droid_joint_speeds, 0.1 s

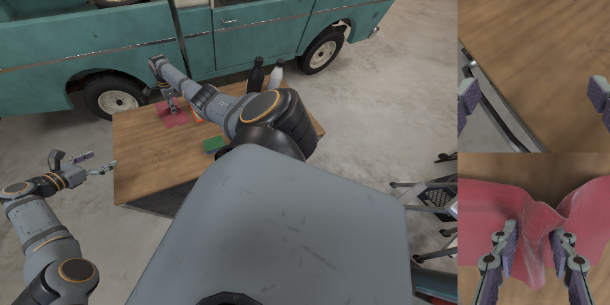R joints 47 28 39 24 -88 104, 598 -469 30, 6 8 -99, -81 59 0, 33. L joints 50 -12 32 50 -74 -87, 643 -96 85, 6 -83 -55, -100 -8 2, 106. Torso joints 921. Camera 83 -61 636, 19 -43 -88, -91 -42 0

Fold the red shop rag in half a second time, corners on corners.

[-0.01, 0.00, 0.01, 0.00, 0.00, 0.01, 0.78, 0.00, 0.00, 0.00, 0.00, 0.00, 0.00, 0.00, 0.000]
